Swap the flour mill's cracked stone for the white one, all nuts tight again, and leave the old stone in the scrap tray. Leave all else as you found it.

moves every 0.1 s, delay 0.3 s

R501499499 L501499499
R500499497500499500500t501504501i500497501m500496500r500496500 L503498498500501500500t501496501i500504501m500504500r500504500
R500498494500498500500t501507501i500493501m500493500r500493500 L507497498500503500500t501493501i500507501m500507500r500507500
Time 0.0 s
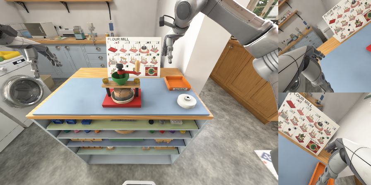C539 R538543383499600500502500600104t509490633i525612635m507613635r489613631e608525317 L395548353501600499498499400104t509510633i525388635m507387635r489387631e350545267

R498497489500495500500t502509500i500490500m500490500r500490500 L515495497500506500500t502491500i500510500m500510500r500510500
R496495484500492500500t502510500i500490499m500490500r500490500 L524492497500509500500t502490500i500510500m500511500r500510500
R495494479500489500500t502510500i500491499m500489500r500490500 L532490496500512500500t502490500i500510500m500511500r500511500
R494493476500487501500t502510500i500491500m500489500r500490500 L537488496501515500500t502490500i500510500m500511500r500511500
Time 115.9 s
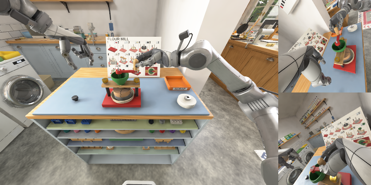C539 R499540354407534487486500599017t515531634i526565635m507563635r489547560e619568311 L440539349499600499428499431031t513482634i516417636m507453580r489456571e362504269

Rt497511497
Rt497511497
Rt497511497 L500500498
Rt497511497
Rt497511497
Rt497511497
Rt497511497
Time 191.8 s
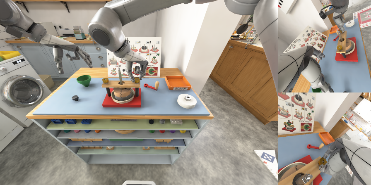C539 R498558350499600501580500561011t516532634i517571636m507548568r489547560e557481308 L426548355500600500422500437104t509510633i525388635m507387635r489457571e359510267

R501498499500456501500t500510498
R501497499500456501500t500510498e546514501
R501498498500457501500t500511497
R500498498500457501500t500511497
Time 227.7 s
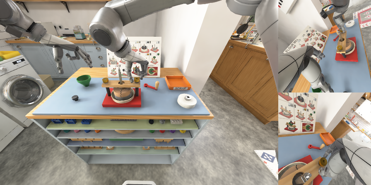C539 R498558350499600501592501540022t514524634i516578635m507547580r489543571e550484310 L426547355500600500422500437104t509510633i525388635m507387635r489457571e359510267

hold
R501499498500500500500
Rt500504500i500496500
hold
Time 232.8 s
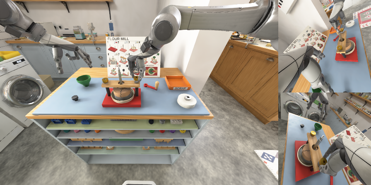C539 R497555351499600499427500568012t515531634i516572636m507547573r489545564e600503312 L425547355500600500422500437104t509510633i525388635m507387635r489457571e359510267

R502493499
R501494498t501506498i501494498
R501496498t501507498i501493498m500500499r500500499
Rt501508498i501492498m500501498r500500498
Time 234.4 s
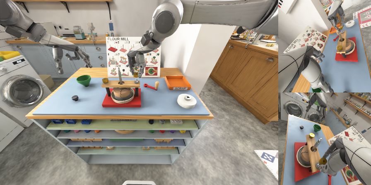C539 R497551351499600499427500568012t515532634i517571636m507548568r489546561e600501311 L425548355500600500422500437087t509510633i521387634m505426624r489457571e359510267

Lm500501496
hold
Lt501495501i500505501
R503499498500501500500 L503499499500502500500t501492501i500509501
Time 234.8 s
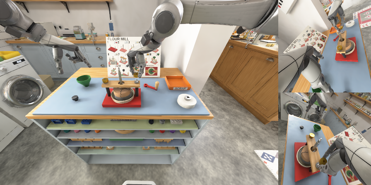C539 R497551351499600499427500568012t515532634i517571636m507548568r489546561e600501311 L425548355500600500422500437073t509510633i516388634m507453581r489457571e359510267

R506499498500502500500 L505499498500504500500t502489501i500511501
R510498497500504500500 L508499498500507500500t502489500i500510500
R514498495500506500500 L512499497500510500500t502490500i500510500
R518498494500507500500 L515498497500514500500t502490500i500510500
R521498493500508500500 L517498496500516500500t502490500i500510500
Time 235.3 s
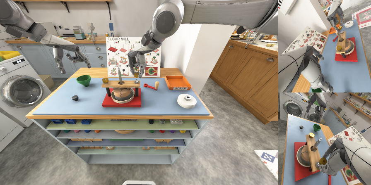C539 R498551350499600499428500570012t515532634i517571636m507548568r489546561e601501310 L427548355500600500420500440058t510500634i517399636m506453580r489457571e359510268

R522498493500509499500 L517499496500516500500t502489500i500511500
R521500493500509499500t502506498i500493498 L517499497500516500500t500499500i500501500
R519503493500509500500t502507498i500492498 L517499497500517500500t500495500i500505500m500500498r500500499
R516507493500509500500t502507498i500493498 L518499497500517500500t500501500i500502500m500499500r500500501
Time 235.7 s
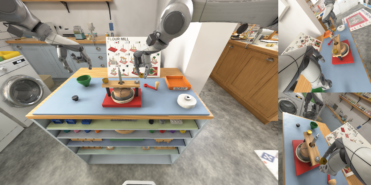C539 R505551348499600499436500577012t515532634i517571636m507548568r489546561e607499305 L432547354500600500410500457038t512487634i517412636m506453580r489457571e361509273

R514511493500509500500t501504499i500496499m500500502r500499501 L518499496500516500500t500498500i499504500
R511514492500509499500t502505499i501495499m500500503r500499502e503497494 L517499496500516500500t501497500i500502500m500500501r500500501
R510517492500509500500t502504499i501495499m499499504r500499503 L516500496500516500500e513498519
R509518492500509500500t502505499i501494499 L515500497500516500500t500498500i500504500r500500499
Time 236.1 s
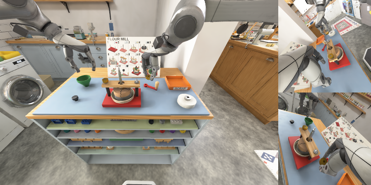C539 R512553346499600499447500585012t515531634i516571635m507548568r489546561e611498301 L439547353500600500402500480032t513483634i517417636m506453580r489457571e365509280

R508519492500509500500t501504499i500495499 L514501498499516500500t500495500i500508499m500500498r500500497
R507520492500509499500t501505499i500494499 L514502498499517500500t499500500i500501500m501500500r500500499
R507520493500509499500 L513503498500517500500t500500501i500497500m500500501r500500501
R508520493500508500500t502506499i501493499 L513503497500516500500t500501500m500500501
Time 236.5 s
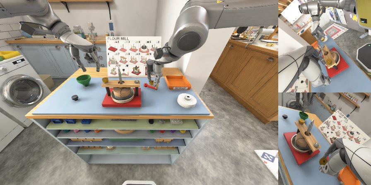C539 R516560343498600499458500591012t515531634i516572636m507547572r489545564e612497299 L445547352500600501400500503028t513481634i516420636m506453580r489457571e369508287

R507522493500508500500t502505499i501494499m500501500e496501505 L513504497500516500500e514501519
R506524494500507500500t502504499i501495499 L514504497500517500500
R504524495t501504499i500494498 L513503497500517500500
R503524497500502500500t501504499m500500501 L512504498500516500500
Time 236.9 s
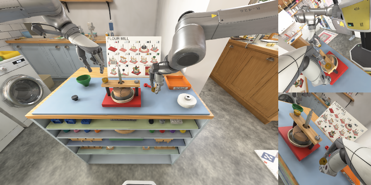C539 R520569340498600499470500595012t515532634i516572636m507547572r489545564e611497300 L450549351500600500404500526028t514480634i516419636m507453580r489457571e374509295

R501522498i500495499r500500501 L511504498500514500500
R501519498500501499500 L510503498500512500500
R500513498m500500501 L507502498500509501500
R500507498 L505501498500506501500
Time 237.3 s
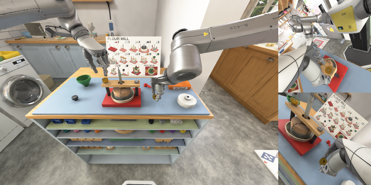C539 R521579339498600499475500597012t515531634i516571635m507547572r489545564e609500304 L455551351501600500413500548028t514479634i516419636m507453580r489457571e379510302

R500503499
hold
hold
hold
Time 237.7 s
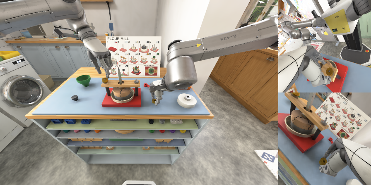C539 R521584339499600499476501597012t515531634i516572636m507547573r489545565e608502306 L458552350500600500419500558028t514479634i516419636m507453580r489457571e382511305

hold
hold
L500500498
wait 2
L500499499
hold
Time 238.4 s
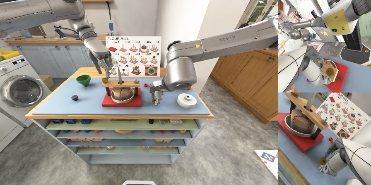C539 R521585339499600499476501597012t515531634i516572636m507547573r489545565e608502306 L458552350500600500419500558028t514479634i516419636m507453580r489457571e382511304

hold
R501500498
hold
R500502498
R500503499
R500504499
R500503499
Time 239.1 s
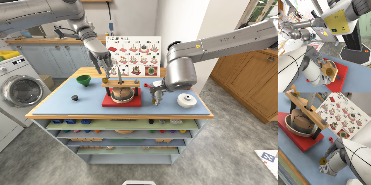C539 R521585339499600499476501597012t515531634i516572636m507547573r489545565e608502306 L458552350500600500419500558028t514479634i516419636m507453580r489457571e382511304

R500504499
R500504499e498501502
R500504499
R500499499i501494499
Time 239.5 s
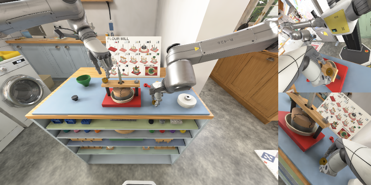C539 R521587339499600499476501597012t515531634i516572636m507547573r489545565e607503307 L458552350500600500419500558028t514479634i516419636m507453580r489457571e382511304

Rt501505499
Rr500500499
Rm500500499
hold
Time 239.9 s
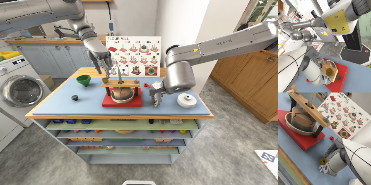C539 R521587339499600499476500597012t515531634i516572636m507547573r489545565e607502307 L458552350500600500419500558028t514479634i516419636m507453580r489457571e382511305

hold
Rt500504499i500496499
Rt500501500i500499500
Rt500499500i500501500
hold
Rt500499500i500501500
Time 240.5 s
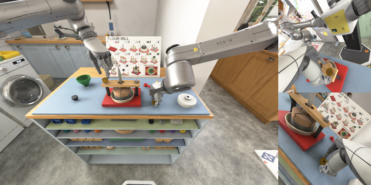C539 R521587339499600499476501597013t515531634i516572636m507547572r489545564e607502307 L458552350500600500419500558028t514479634i516419636m507453580r489457571e382511304

Rt500499500i500501500
Rt499497500i500504500
Rt499493500i500508500m500500502r500499503
Rt499492500i500508500m500500506r500499505
Rm500500506r500499505
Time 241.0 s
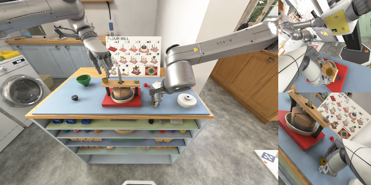C539 R521587339499600499476501597016t515528634i516574636m507547572r489545564e607502307 L458552350500600500419500558028t514479634i516419636m507453580r489457571e382511304

Rm500500505r500499504
Rm500500503
hold
Rr500500501
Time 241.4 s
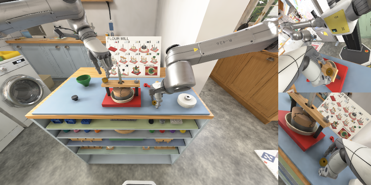C539 R521587339499600499476501597027t514521634i516582636m507547578r489544570e607502307 L458552350500600500419500558028t514479634i516419636m507453580r489457571e382511304

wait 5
R500500499
hold
hold
R500494499i500499500 L500500499t500498500i500502500
R500488499 L500501499t500495499i500504499r500500499
R501477499 L501503498500501500500t500499500i500501500r500499500
R502469499501498500500 L501505498i500501500r500500501
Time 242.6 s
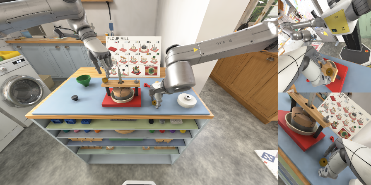C539 R521587339499600499476501597028t514520634i516582636m507547580r489543571e607502307 L458552350500600500419500558027t514479634i516419636m507453580r489457571e382511304

R504462500501494500500 L501507499500502500500r500500501
R507460502500489500500 L500507499
R509463503500485501500 L501508499500502500500
R511467503500484501500 L501507499
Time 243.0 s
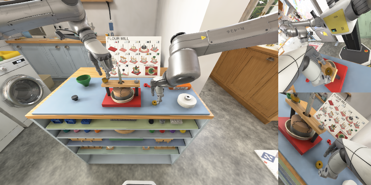C539 R521575339500600500472500596027t514520634i516581636m507547580r489543571e611498301 L458554350500600500420500560025t514478634i517421635m507453580r489457572e382512305

R510472502500485500500 L501507499500502500500
R509476502499487500500 L500505499
R506483501499491500500 L499504499
R504489500500494501500 L500502499
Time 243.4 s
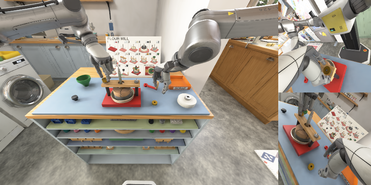C539 R525561341499600500453499588027t514520634i516581636m507547580r489543571e620500293 L458557350500600500421500562025t514478634i517421635m507453580r489457572e382514306

R502494499
R501498498500499500500
hold
hold
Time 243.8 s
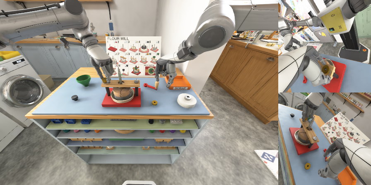C539 R527556341499600500444499583027t514520634i516581636m507547580r489543571e623502291 L458559350500600500422500562025t514478634i517421635m507453580r489457572e382514306

Lt500498500i499501500
Lt501495500i500505500
R500499499
Lt501496500i500505500
Lt501496500i500505500
Li500505500
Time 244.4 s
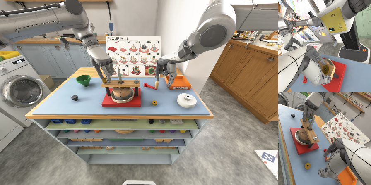C539 R527556341499600500444500583027t514520634i516581636m507547580r489543571e623502291 L458559350500600500422500562020t514475634i516424635m507453580r489457572e382514306

Lt500501500i500505500
Lt500499500i500502500
Lt501494498i501506498m500500499r500500498
Lt501488497i501510497m500500497r500500497
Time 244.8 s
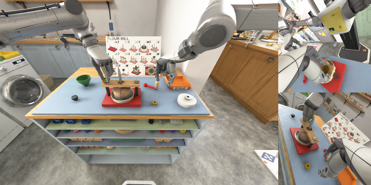C539 R527556341499600500444500583027t514520634i516581636m507547580r489543571e623502291 L458559350500600500422500562016t515473634i516429636m507453580r489457572e382514306

L500500499500501500500t501486497i501512497m500500496r500500497
Lt501487497r500500497
Lt501487497m500500497r500500497
Lt501488497i502512496m500500497r500500497
Lt501487497m500500497r500500497
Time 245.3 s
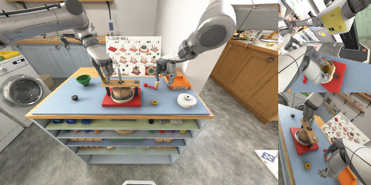C539 R527556341499600500444500583027t514520634i516581636m507547580r489543571e623502291 L458559350500600500422500563013t515471634i516430635m507453576r489456568e382514306

Lt501487497m500500497r500499497
L500499499501499500500t501487497i502511497m500500497r500499497
L499499499501498500500t501487497m500500497r500499497
L499499499500496500500t501487497m500500497
